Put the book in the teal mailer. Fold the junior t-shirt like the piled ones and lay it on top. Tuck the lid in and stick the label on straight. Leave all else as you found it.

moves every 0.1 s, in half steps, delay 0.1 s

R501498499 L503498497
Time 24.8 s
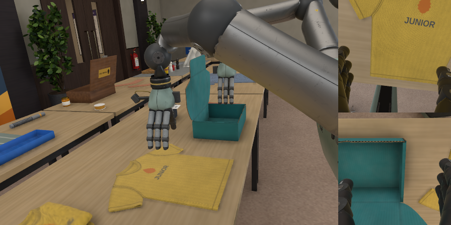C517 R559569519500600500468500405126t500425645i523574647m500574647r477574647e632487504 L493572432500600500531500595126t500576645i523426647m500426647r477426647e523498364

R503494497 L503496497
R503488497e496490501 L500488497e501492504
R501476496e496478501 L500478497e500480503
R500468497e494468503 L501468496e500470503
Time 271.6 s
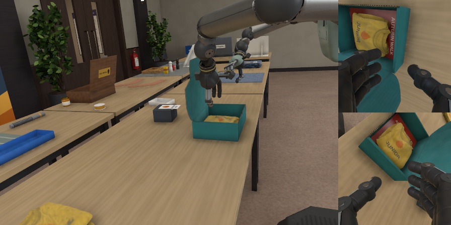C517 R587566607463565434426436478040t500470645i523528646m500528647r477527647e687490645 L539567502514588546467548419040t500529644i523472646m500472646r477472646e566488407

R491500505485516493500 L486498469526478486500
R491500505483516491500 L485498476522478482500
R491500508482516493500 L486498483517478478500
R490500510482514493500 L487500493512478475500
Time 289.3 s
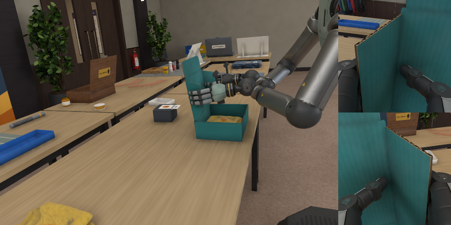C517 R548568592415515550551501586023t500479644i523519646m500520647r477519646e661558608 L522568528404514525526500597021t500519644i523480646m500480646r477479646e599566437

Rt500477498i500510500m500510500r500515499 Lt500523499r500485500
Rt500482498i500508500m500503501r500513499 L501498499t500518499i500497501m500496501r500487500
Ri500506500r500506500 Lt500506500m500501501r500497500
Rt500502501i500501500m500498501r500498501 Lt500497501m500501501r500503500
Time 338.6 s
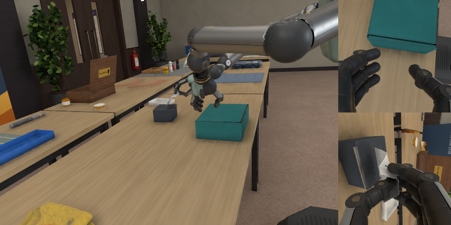C517 R507576601413542527460409513000t500494644i523499644m500507647r477498644e631511621 L534571498518582555595500469043t500531645i523470647m500470647r477470646e571509403

R536468474m500488494
R540470472500502500500
R542476471500502500500
R540482467500502500500e504496504
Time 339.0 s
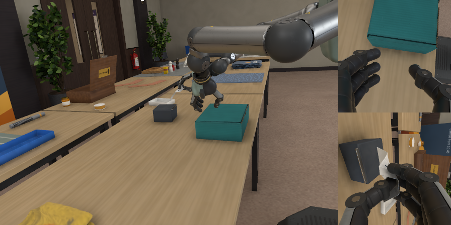C517 R514569596414542528460409514000t500494644i523499644m500507647r477498644e634508625 L534571498518582555595500469043t500531645i523470647m500470647r477470646e571509403

R539490465500504500500e500500500
R539492463e500502500
R538494461500502500500
R539494460
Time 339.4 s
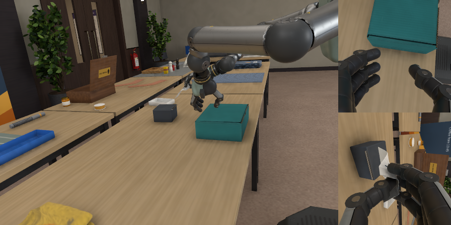C517 R522566588414543529460410515000t500494644i523499644m500507647r477498644e635508626 L534571498518582555595500469043t500531645i523470647m500470647r477470646e571509403

R540496458500502500500
R540496461500504500500
R539496460
R538498461501502501500
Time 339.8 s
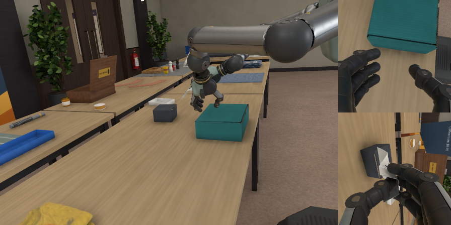C517 R530566579415543531460410515000t500494644i523499644m500507647r477498644e636510626 L535571498518582555595500469043t500531645i523470647m500470647r477470646e571509403

R536496462501502501500
R540496461500502500500t500505499m500487494
R542498460500502500500
R543498461500502500500
